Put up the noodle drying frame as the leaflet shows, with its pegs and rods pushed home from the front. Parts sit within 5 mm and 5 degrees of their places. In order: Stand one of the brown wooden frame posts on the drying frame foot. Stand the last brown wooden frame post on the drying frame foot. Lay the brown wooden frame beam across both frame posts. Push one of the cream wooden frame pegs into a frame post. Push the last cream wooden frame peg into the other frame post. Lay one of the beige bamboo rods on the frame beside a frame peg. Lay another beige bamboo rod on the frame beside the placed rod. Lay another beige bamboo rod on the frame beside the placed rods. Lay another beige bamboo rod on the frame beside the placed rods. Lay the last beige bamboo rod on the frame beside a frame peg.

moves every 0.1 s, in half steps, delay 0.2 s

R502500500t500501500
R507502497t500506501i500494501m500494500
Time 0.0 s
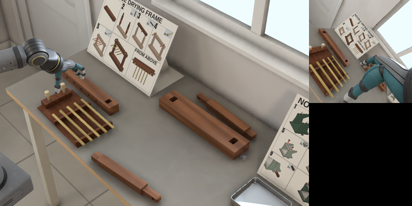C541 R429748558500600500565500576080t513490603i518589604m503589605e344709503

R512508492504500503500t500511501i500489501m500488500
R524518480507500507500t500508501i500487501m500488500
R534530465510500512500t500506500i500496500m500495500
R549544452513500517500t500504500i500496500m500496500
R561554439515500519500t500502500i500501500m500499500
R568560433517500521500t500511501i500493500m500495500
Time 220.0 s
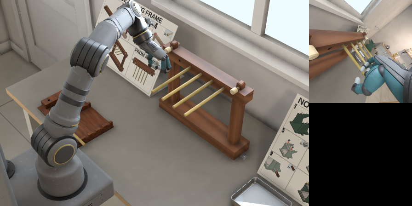C541 R499749571500600494580496440011t514523591i515556591m506536562e455689513

R427538498502458514500
R428538496502460514500
R429540498502460514500
R429540498500458514500
R429542498500458514500
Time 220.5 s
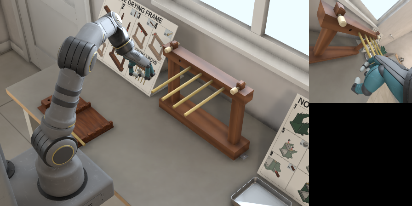C541 R483757571493600494594505466011t514523591i515556591m506536562e448684507

R430542496500458514500
R427544498502458514500
R425544499502458514500
R419548500501458516500
R415554500501458516500
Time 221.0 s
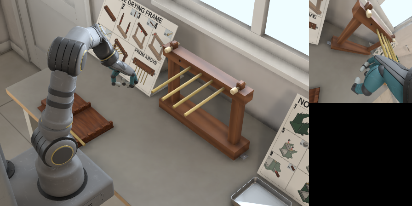C541 R468765570486599491599514495011t514523591i515556591m506536562e443681503

R409560499501458516500
R405566500502458514500
R402568501502458514500
R400570501502458514500
R400570501502458514500
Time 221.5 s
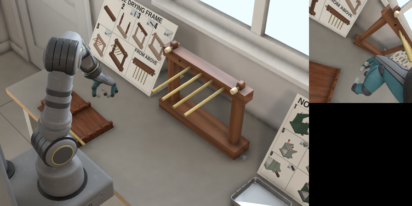C541 R450778570479597486594524524011t514523591i515556591m506536562e442681504

R400572501500460514500
R407572500500462514500
R415570500500466512500
R430568496502472511500
R444564492501480508500
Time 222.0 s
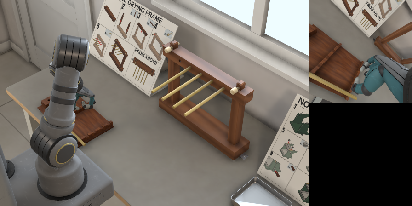C541 R430792571475595480581532549011t514523591i515556591m506536562e446686514

R461556489
R475546490
R488534490502498500500
R495522493
R499512496
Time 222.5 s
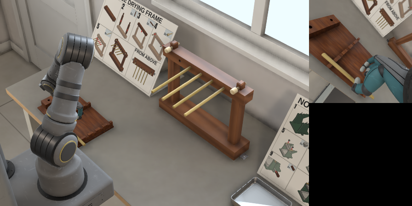C541 R421803569474594477576534556011t514523591i515556591m506536562e446691522

hold
hold
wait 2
R500502498
R500508498
R499516496
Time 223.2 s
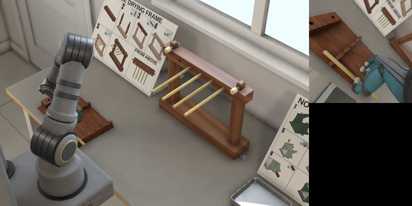C541 R421805569474594478576534556011t514523591i515556591m506536562e446691523

R497522495
R497524495
R497524495
R497520495
R496514497
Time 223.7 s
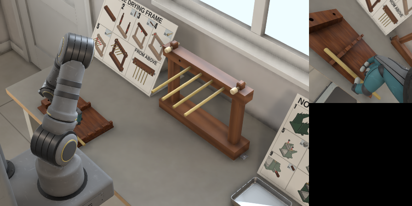C541 R420809568474594478576534556011t514523591i515556591m506536562e446694526

R498510498
R498506498
hold
hold
hold
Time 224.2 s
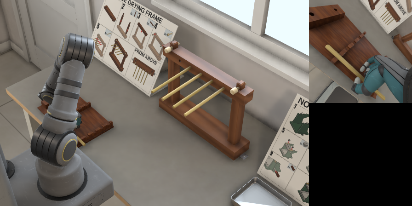C541 R419812567474594478576534556011t514523591i515556591m506536562e446695528

R502500498
R502502498
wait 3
Rt500503500i500498500
Rt500505500i500495500
hold
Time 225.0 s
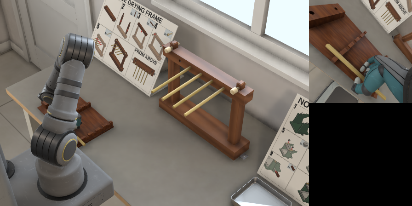C541 R419812567474594478576534556010t514523591i515555591m506536562e446695528

Ri500495500
Ri500495500
Rt500499500i500495500
Rt500497500i500495500
Rt500499500i500499500
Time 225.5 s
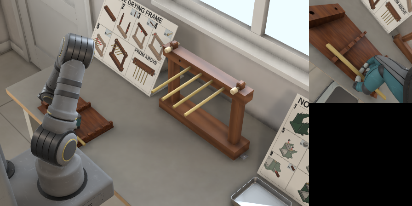C541 R419812567474594478576534556002t514527591i515548592m506536562e446695528

Rt501503499i501499499
Rt501505498i501498498m500500497
hold
Rt500504498i500496498
Rt500503499m500500497
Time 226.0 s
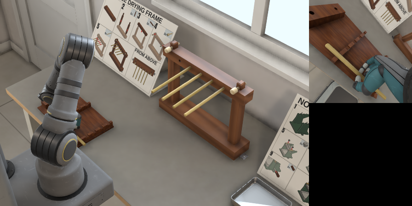C541 R419812567474594478576534556001t515528590i516546591m506537560e446695528

hold
Rm500500497
Rm500500497
hold
hold
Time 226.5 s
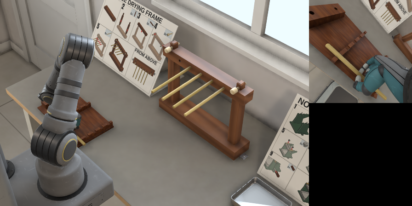C541 R419812567474594478576534556001t515528590i516546591m506537556e446695528

Rt500502499i500498499
Rt500500499i500499500m500500501
Rt500499500i500501500
Rt500498500i500502500
Rt500498500i500503499
Rt500497500i500503500
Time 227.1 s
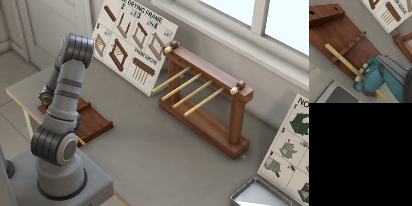C541 R419812567474594478576534556002t514527590i515547592m506537555e446695528

Rt500498500i499505500m500500502
Rt500501500m500500504
Rm500500505
hold
Rm499500503
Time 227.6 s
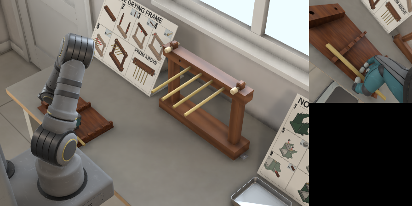C541 R419812567474594478576534556007t514525590i515553591m506536558e446695528

hold
hold
R502498500
R502496500
hold
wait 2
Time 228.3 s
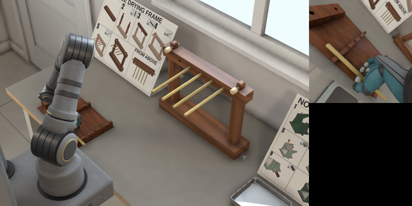C541 R419812567474594478576534556006t514526590i515553591m505536562e446695528

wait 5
Rt500501500i500498500
Rt500504500i500495500
hold
Ri500495500
Rt500497500i500495500
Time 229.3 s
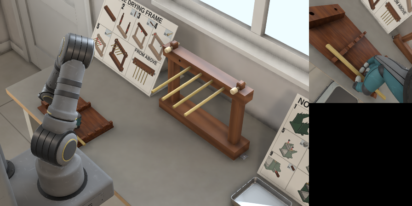C541 R419812567474594478576534556002t514528590i515550592m505536562e446695528

Ri500495500
Rt501500500i500499499
Rt501505498i501499498m500500498
Ri501498498m500500497
Rt500504499
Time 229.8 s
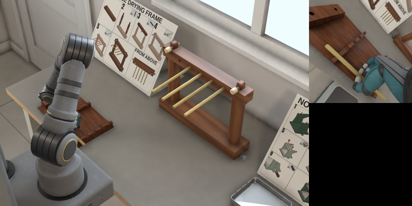C541 R419812567474594478576534556002t515527590i516547591m505536562e446695528

Ri500496499m500500497
hold
Rt500503499m500500497
hold
hold
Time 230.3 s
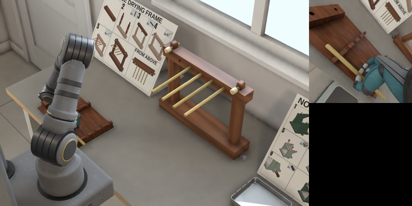C541 R419812567474594478576534556001t515528590i516546592m505536557e446695528

R500492498m500501498
R500484498
R502478500
R502476500
R502478500
R500480498
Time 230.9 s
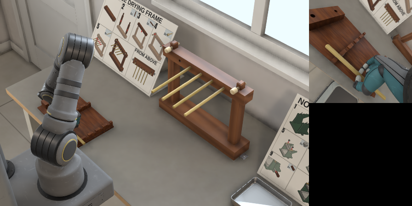C541 R419809567474594478576534556001t515528590i516546592m505537554e446693526

R502486498
hold
hold
hold
R500494500
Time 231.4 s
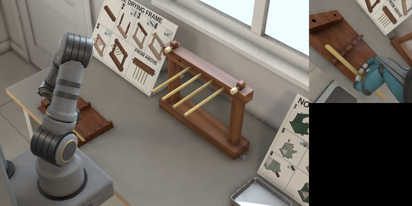C541 R419806567474594478576534556001t515528590i516546592m505537554e446692524

R502488500
R502480500500502500500
R506474499500504500500
R512466500498510498500
R518460499499516496500
R528458503499522492500
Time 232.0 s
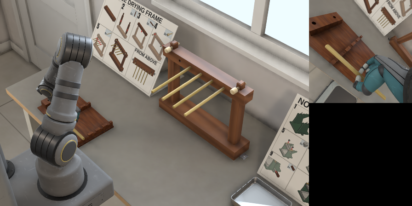C541 R420803568474594478576534555001t515528590i516546592m505537554e445690521

R536460502500528490500
R540462503500532490500
R542462503500534490500
R540462505500536490500
R540460505498536487500
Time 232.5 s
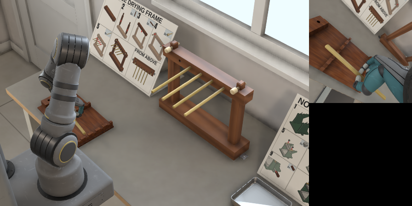C541 R426795568476595482586529541001t515528590i516546592m505537554e444686516

R540460505498536487500
R542460505498534487500
R542460505500534488500
R542462503500534488500
R542462503500536488500
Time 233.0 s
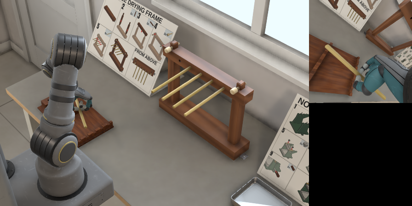C541 R434788569480597487596522518001t514528590i516546592m505537554e443685514

R542462503498536487500
R542462503498536489500
R542462503498534489500
R544462504500534488500
R544462504500534488500
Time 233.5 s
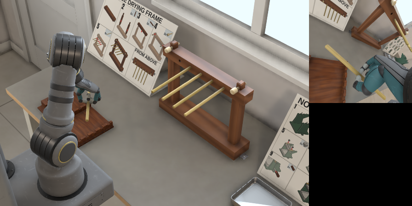C541 R442780570485599491599514493001t514528590i516546592m505537554e442684513

R548462502500536488500
R555462501500536488500
R563462501500534488500
R569462498498534487500
R576462493498534487500
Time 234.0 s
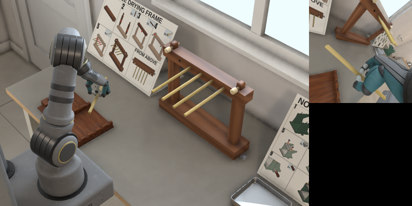C541 R452772571492599494595506469001t514528590i516546592m505537554e443685513

R581462492498536487500
R585460490500536488500
R585460490500536488500
R585460492500534488500
R584462494500534488500
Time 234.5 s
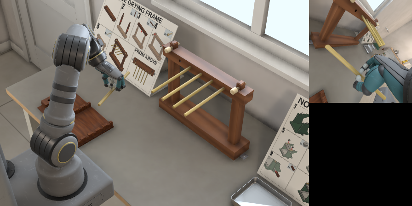C541 R467765570498600494585498447001t514528590i516546592m505537554e446685513

R584460494500534490500
R584462494500534490500
R578466493498528489500
R572470496499524492500
R561478500499516494500
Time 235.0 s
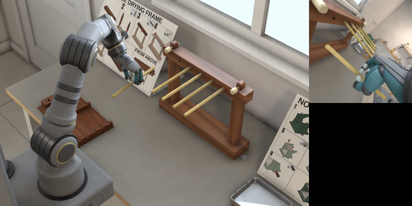C541 R484757569504600494569493428001t514528590i516546592m505537554e451688515

R552484503
R542490503
R534494504500502498500
R524494502
R518496501
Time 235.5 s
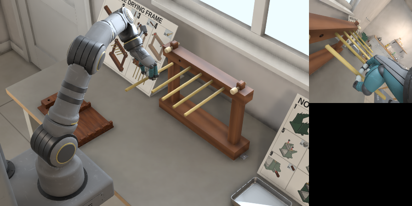C541 R496753569507599493562490422001t514528590i516546592m505537554e454691517

Rt500504498
hold
hold
hold
hold
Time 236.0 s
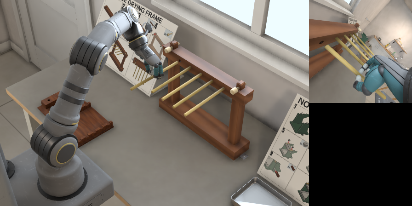C541 R498752569507599493561490422001t514528590i516546592m505537554e455692518

R502498502
R503498505
R507498507
R509498508
R509500508
R507500505
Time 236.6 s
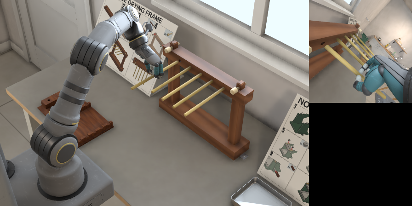C541 R499752570508599493561490422001t514528590i516546592m505537554e456692519

hold
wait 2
R502500500
R504502499
R506502501
R506500501
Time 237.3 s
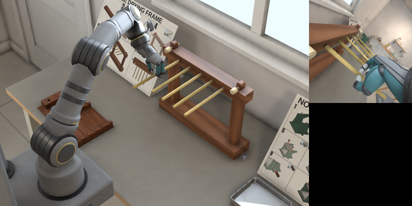C541 R500752571508599493561490422001t514528590i516546592m505537554e456693520

R506500503
R506500503
R506500503
R508498503
R508498503
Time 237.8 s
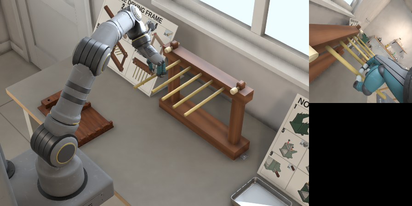C541 R501753572508599493561490422001t514528590i516546592m505537554e457694520

R508498503
R506500503
hold
hold
hold
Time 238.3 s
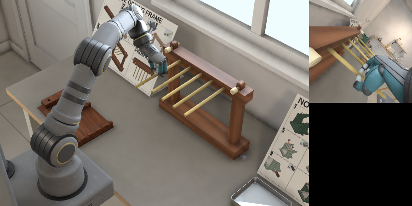C541 R502753572507599493561490422001t514528590i516546592m505537554e457695521

R502498502
R505498505
R507498507
R511500508
R512500510
R514498511
R514498513
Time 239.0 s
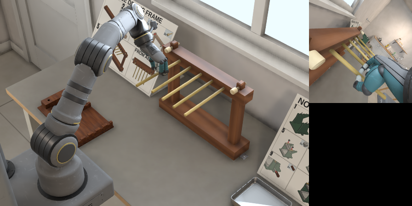C541 R503753574508599493561490422001t514528590i516546592m505537554e458696522

R514500511
R512500510
R511500508
R509500508
R507498505
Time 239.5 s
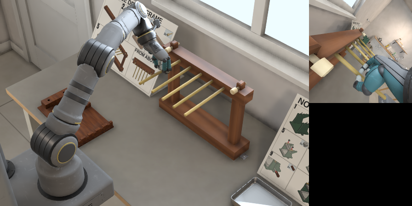C541 R506753576507599493561490422001t514528590i516546592m505537554e459699525

R506500503
R504500503
R504500501
hold
hold
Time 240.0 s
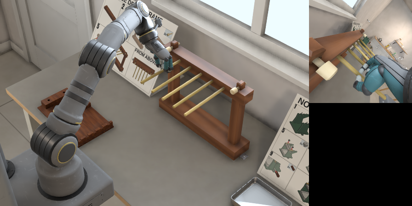C541 R507753577508599493561490422001t514528590i516546592m505537554e459700526

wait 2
Rt500502499i500498499
Rt501500500i500499500
Rt500499500i500501500
Rt500498500i500502500
Rt500498500i500503500
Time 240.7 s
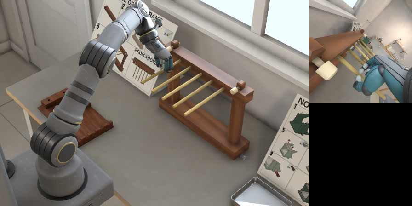C541 R507753577508599493561490422002t514527590i515547592m505537554e459700526

Rt500497500i500503500
Rt500495501i499508500m500499503
Rt500497500m500500505
Rt500499500m500499506
Rm500500505
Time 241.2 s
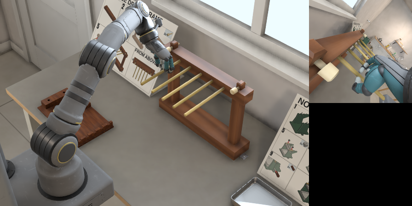C541 R507753577508599493561490422010t514523590i515555592m505537557e459700526

Ri500500499
hold
Rm500500501
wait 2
R500492500
R500486500
R500474500
R500466498
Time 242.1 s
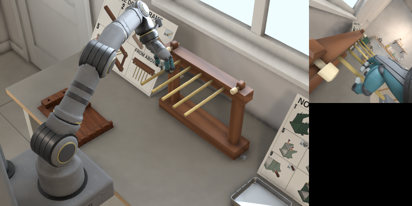C541 R507752577508599493561490422010t514523590i515556591m505536562e459700526

R495460493
R488458488
R473460481
R460464473
R456470472
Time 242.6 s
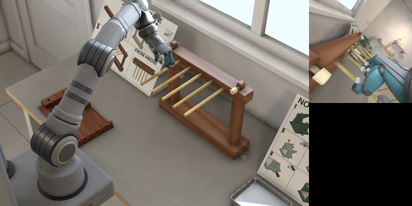C541 R505745577508599493561490422010t514523590i515556591m505536562e458698524

R461476477
R474486485
hold
hold
hold
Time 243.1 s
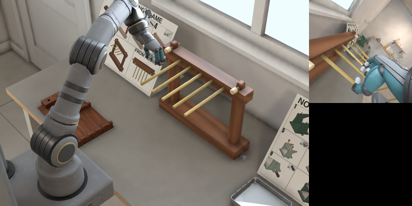C541 R498740572508599493561490422010t514523590i515556591m505536562e454692519

hold
R494498499500496502500t499494500i499506500
R486498500500492502500t499489501i498511500
R469498501501486504500t499484504i498516504
R456498498501480506500t499484509i499517510
R441498498500472510500t500485512i500518513
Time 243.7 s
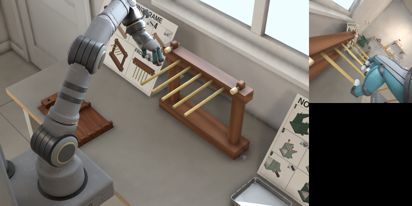C541 R496740572507600493564490424026t513513592i513566593m505536562e453691518

R433498499500466512500t500483509i500513508
R425498499500464512500t502488504i501507502
R421498499500464512500t500493500i501503499
R417498498500464512500t499497499
R417500496500464514500
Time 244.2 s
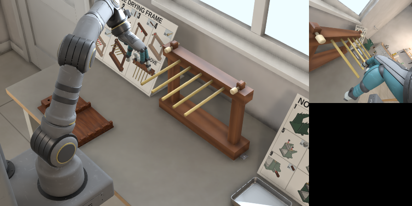C541 R482740573501600494580495440056t514492604i513585605m505536562e447685512

R419500496500464514500
R421500499502464514500t500499500
R421498499502464513500
R421498499502462513500
R421496499500462512500
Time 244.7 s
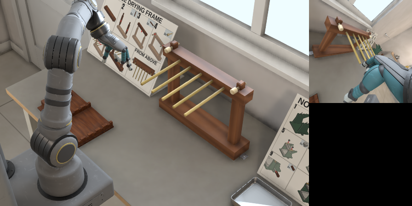C541 R465740572494600494593503462059t512489603i513585605m505536562e439681505

R425498501500464512500
R431498502500466512500
R439500500500472512500
R453498500500478510500
R468498499501484506500
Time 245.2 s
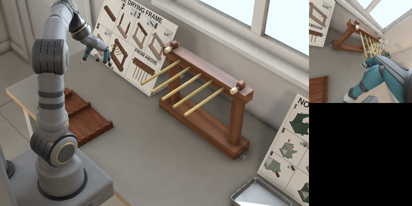C541 R449740573488599492598511486059t512489603i513585605m505536562e433679500

R482498499
hold
hold
R502500500
hold
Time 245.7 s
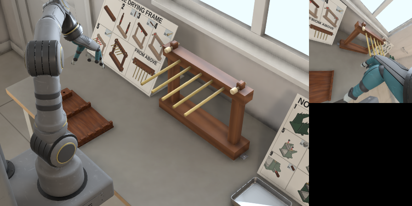C541 R445740572486599491599513493059t512489603i513585605m505536562e431678498

hold
hold
hold
hold
hold
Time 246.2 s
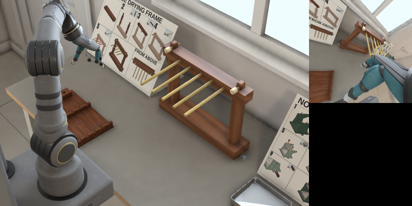C541 R445740572486599491599514493059t512489603i513585605m505536562e431678498

hold
